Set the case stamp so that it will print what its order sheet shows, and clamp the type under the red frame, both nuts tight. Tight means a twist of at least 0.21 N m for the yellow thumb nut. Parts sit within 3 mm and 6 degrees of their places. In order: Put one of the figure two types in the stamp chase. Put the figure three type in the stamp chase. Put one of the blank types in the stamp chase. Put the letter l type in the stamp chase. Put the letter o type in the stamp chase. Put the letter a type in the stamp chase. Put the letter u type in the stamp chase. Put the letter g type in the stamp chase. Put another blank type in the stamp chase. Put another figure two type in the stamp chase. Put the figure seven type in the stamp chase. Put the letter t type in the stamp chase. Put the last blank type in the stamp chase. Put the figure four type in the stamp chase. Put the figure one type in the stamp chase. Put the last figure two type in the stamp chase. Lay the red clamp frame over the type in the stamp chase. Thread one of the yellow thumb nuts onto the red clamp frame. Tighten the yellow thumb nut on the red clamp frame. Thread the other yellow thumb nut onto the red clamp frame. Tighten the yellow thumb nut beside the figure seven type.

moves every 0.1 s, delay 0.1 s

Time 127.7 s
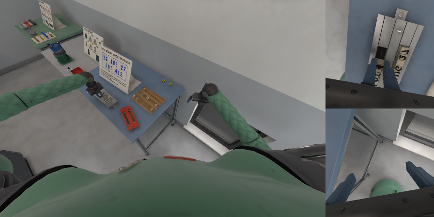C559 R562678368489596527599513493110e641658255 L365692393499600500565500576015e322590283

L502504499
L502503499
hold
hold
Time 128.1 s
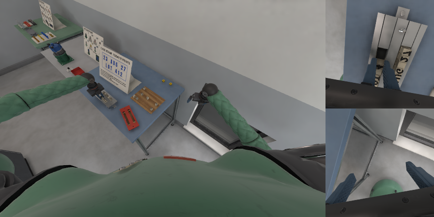C559 R562678368489596527599513493110e641658255 L365695393499600500565500576015e323591283

L501498500
hold
L501498500500500499515
L501498500501500499507
hold
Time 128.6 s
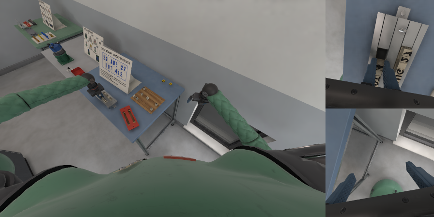C559 R562678368489596527599513493110e641658255 L365695393500600500565500576015e323591283

hold
L501497499
L501491499
L503483499
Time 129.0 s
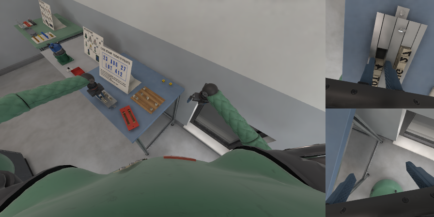C559 R562678368489596527599513493110e641658255 L365695393500600501565499576022e323591283

L512477500
L523476501e505495513
L541482502e510499520
L554489504499499500500
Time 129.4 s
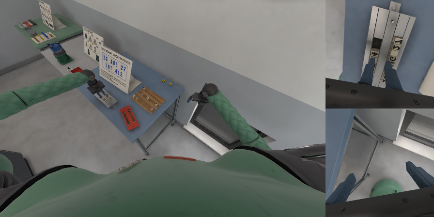C559 R563678368489596527599513493110e641658255 L371687394500600501565499576022e322589283

L563495505
L562497506500499501500
L562499505
L562499504500499500500e527513532
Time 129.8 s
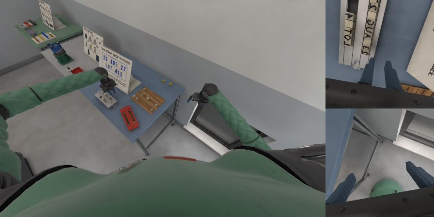C559 R562678368489596527599513492110e641658255 L395686396500600500564500577022e328592293

L564498504e530513534
L563499505e532513534
L559501505500499500500e533515532
L552504504e531514528
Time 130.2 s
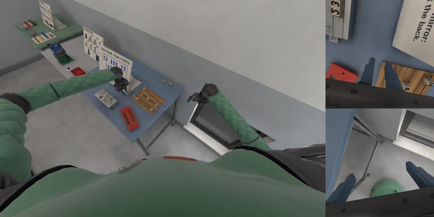C559 R562678368489596527599513493110e641658255 L421686398500600500563500578022e339597305

L536507502
L520508501
L507505500
hold
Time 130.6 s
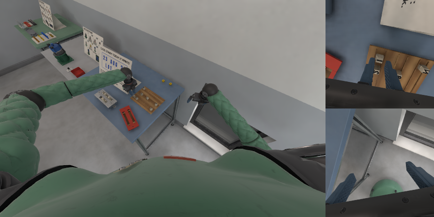C559 R562678368489596527599514493110e640658255 L434689399499600500562501578022e347601312

hold
hold
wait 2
L499499498
hold
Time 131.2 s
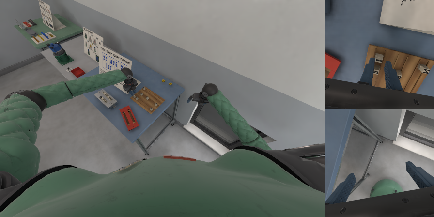C559 R562678368489596527599514493110e640658255 L434689400500600500562500578022e348601313

hold
L499499499
hold
hold
L499505499
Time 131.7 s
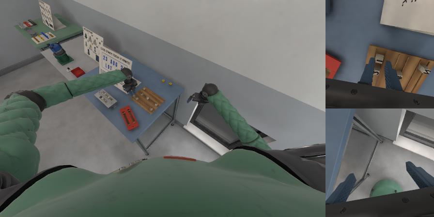C559 R562678368489596527599514493110e640658255 L434689399500600500562500578022e348601312

L498511499501501500500
L498514499
L499512499
L500508499500500500500
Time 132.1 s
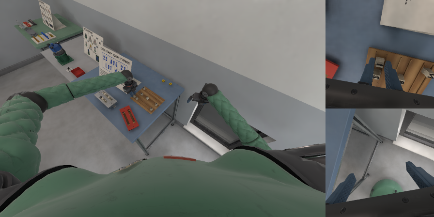C559 R562678368489596527599514493110e640658255 L433694399500600500563500578022e348603312

L500504499500500500488
hold
hold
hold
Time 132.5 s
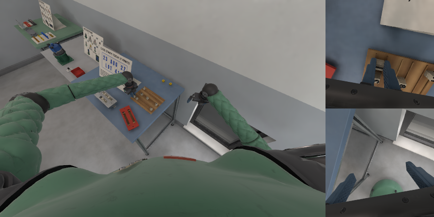C559 R562678368489596527599514493110e640658255 L433696399500600500563500578015e349604312

L499497499
L499490499
L498481499500500500494
L492472499
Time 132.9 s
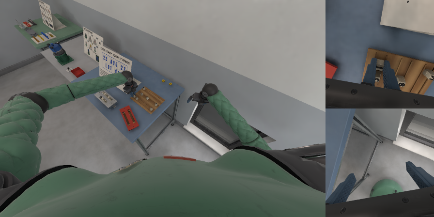C559 R562678368489596527599514493110e640658255 L433694399500600500563500578015e348604312

L482468498
L463474496
L446484496e475483480
L435492496500501499500e474484477
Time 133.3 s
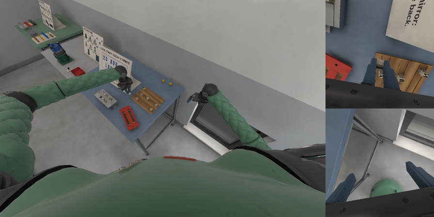C559 R562678368489596527599514493110e640658255 L422684398500600500563500578015e342598308

L432496496
L429499495
L432499495
L431499495500501501500
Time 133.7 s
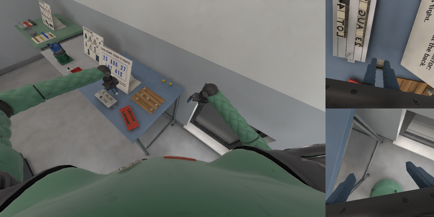C559 R562678368489596527599513493110e641658255 L395683397501600500564499577015e331592296

L434500496e486490481
L437505496e489492485
L445511496
L464516497
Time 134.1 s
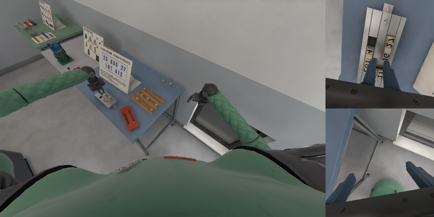C559 R562678368489596527599513493110e641658255 L368685396500600500565500576015e323587286

L484515499
L496510499
L500502499
hold
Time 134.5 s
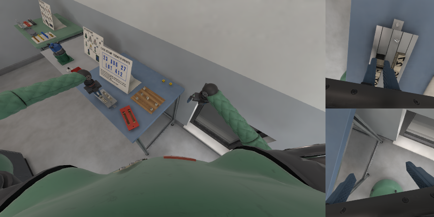C559 R563678368489596527599513493110e641658255 L361690396500600500565500576015e323589283

hold
hold
hold
L502498500
hold
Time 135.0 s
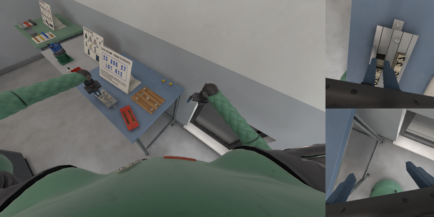C559 R562678368489596527599513493110e641658255 L361690396500600500565500576015e322589283

hold
hold
L503500498
L504503497
L503506497
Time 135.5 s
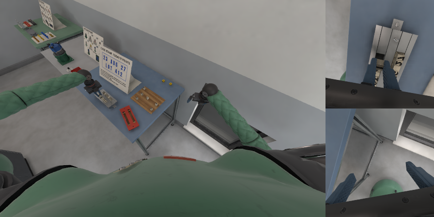C559 R562678368489596527599513493110e641658255 L361690396500600500564500576015e322589283

L502506498
L502506499
L502505499
L502504499
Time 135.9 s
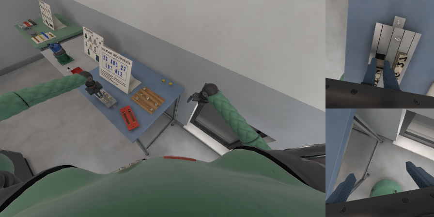C559 R562678368489596527599513493110e641658255 L362693395500600500564500576015e323590284

L502503499
hold
hold
hold
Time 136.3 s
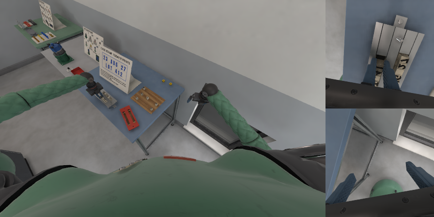C559 R562678368489596527599513493110e641658255 L362695395500600500564500576015e324591284

L501499500500500500515
L501499500500500500507
hold
L501498499
hold
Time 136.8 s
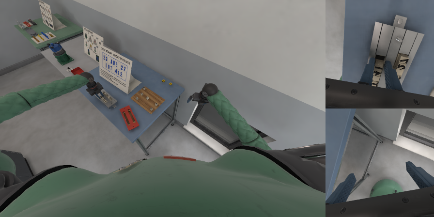C559 R562678368489596527599513493110e641658255 L362696395500600500565500576022e324591284

hold
L501493499
L502486499
L509479499
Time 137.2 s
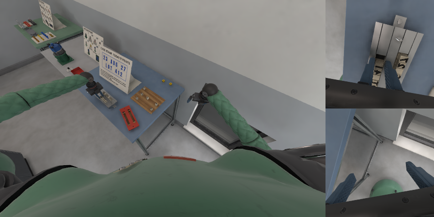C559 R562678368489596527599513493110e641658255 L362694395500600500564500576022e323591284

L522476499
L541478499e507498514
L557486499e512503520
L568493498e518510526
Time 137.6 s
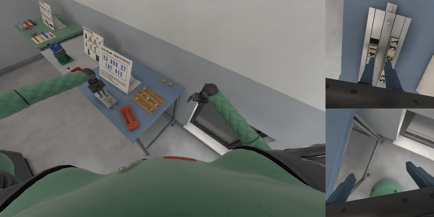C559 R563678368489596527599513493110e641658255 L373686395500600500564500576022e323589285

L570498497e521513528
L569499498500501500500e523513530
L569498498
L568498498
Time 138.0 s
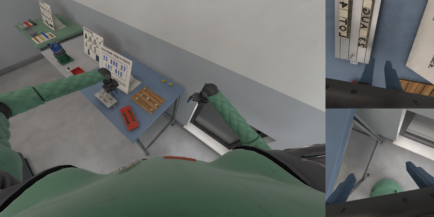C559 R562678368489596527599513493110e641658255 L401686395500600500565500576022e330592294

L568498498
L567500498
L564502498e534514532
L551505498
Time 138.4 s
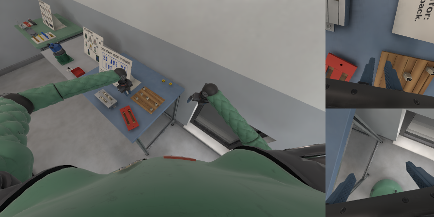C559 R562678368489596527599513493110e641658255 L428686394500600500565500576022e340598306

L534508498
L516509498
hold
hold
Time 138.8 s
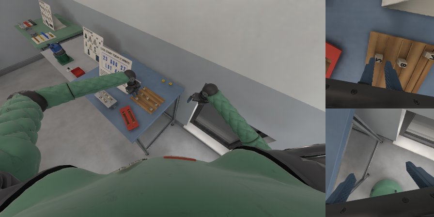C559 R562678368489596527599514493110e640658255 L441689394499600500565500576022e348602313

hold
hold
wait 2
L499499499
hold
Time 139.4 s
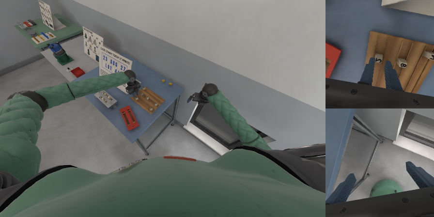C559 R562678368489596527599514493110e640658255 L441689394500600500565500576022e348603313

L498499498
L499499498
hold
L500500499
L499505499500499500500
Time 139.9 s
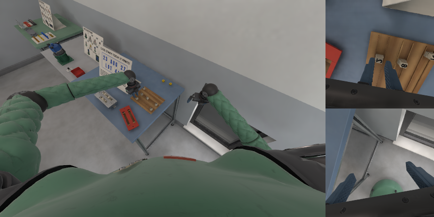C559 R562678368489596527599514493110e640658255 L441689394500600500565500576022e348603313

L498510498500498500500
L498513498500498500500
L498512499
L499509499
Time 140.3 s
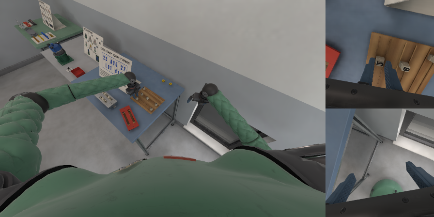C559 R562678368489596527599514493110e640658255 L440693393500600500564500577022e349604312

L500504499500500500488
L500501499
L500499499
hold
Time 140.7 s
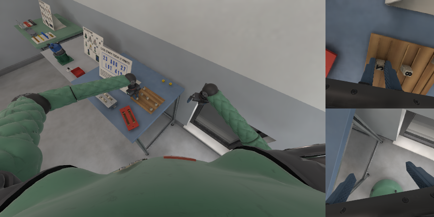C559 R562678368489596527599514493110e640658255 L440696394500600500563500577015e350606312

L500498499
L500491499500500500494
L498482499
L493473499
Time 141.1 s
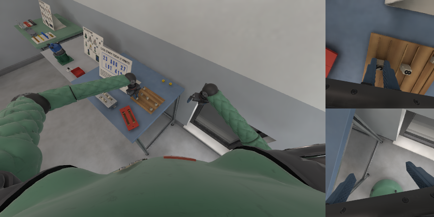C559 R562678368489596527599514493110e640658255 L440694394500600500563500577015e349605312

L485469499
L466473501
L449483502e476482483
L436492502e474483478
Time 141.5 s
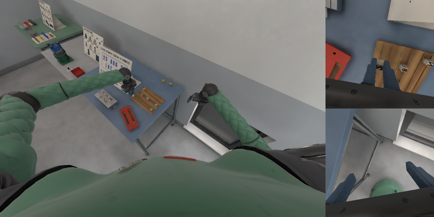C559 R562678368489596527599514493110e640658255 L430684394499600500563500577015e344600309

L433496502e476486477
L434498502500501500500e479490477
L434498503e481490479
L435498503e483491480
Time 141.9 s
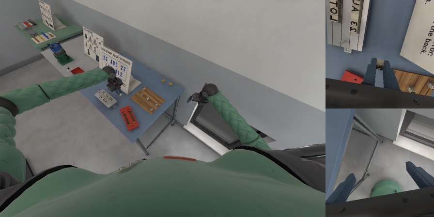C559 R562678368489596527599513493110e641658255 L404683395500600500564500577015e333593298

L434499503e485491481
L434499502e487492482
L437500502e490494485
L441506502e494498490
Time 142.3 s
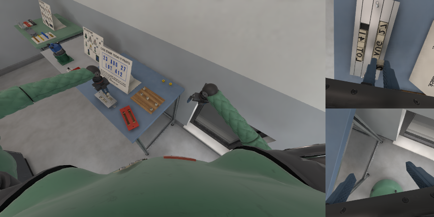C559 R562678368489596527599513493110e641658255 L376683397500600500564500577015e325588289

L450511502e498502495
L466515501e502506500
L485515500501501500500e505508505
L497509500
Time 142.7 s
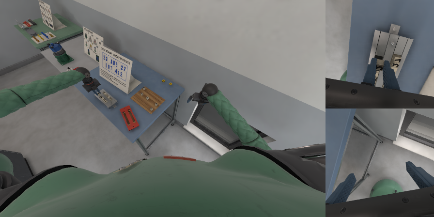C559 R563678368489596527599513493110e641658255 L359688398500600500564500577015e323588284

hold
hold
L501498498
hold
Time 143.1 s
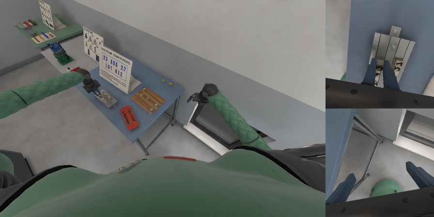C559 R562678368489596527599513493110e641658255 L358690398500600500565500576015e323589284

hold
L502498500
L503498500
hold
hold
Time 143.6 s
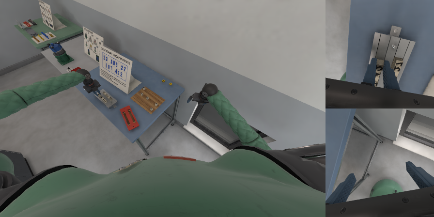C559 R562678368489596527599513493110e641658255 L358691398500600500565500576015e323589284

hold
L503500497
L504503496
L504506497
L502506499
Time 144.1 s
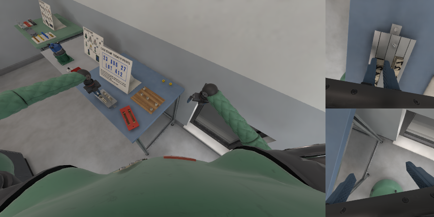C559 R562678368489596527599513493110e641658255 L359691397500600500565500576015e323589284

L502505500
L501505499
L502505500
L502504500
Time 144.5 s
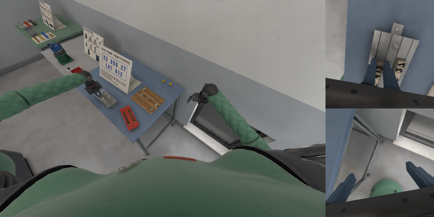C559 R562678368489596527599513493110e641658255 L359694397500600500565500576015e324591285

hold
hold
L502499499500500500514
L502499499500500500508
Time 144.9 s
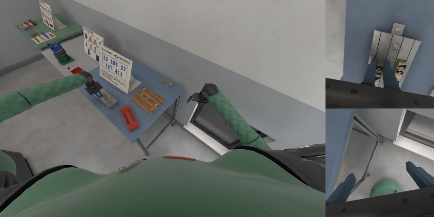C559 R562678369489596527599513493110e641658255 L359696398500600500565500576015e324591286

hold
hold
hold
hold
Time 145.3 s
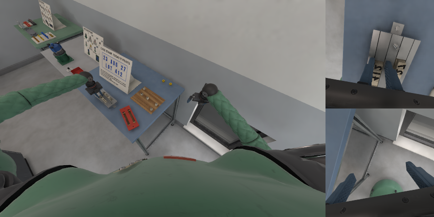C559 R562678368489596527599513493110e641658255 L360696397500600500565500576023e324591285

L501497499
L501491499
L503483498500500500540
L510475493500501500540
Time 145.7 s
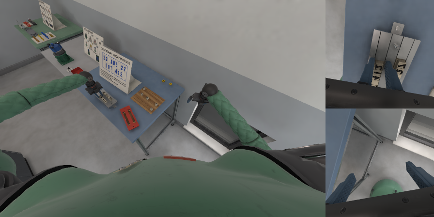C559 R562678368489596527599513493110e641658255 L360695397500600500565500576023e324591285

L521473485500502500540
L536478475500504500540
L547487466500506500540
L554495462500507500525e498500496
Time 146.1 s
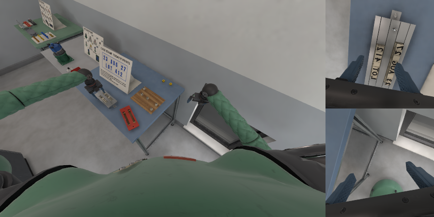C559 R562678368489596527599513493110e641658255 L367686392500600500567500574075e321587281

L554497462500508500500e501502501
L556499461500508500500e503505503
L554499462499508500500
L554499462499508500500
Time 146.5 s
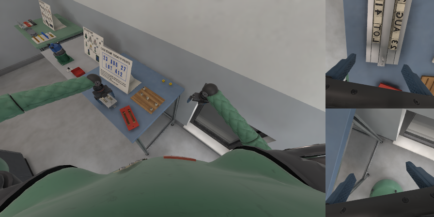C559 R562678369489596527599513493110e641658255 L389684377499600501575500566100e320587279

L555499460499508499500
L554499461500508499500
L554500462500508500500
L551503465500507500500e513514516
